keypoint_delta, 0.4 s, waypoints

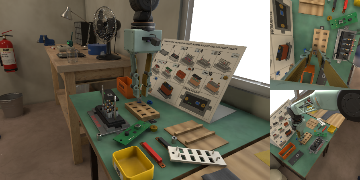R 29 251 689, 0 100 0, -88 0 -48, 25. Camera 325, 1 34 94, 100 -2 0

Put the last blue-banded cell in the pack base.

R500499500485500492515500508
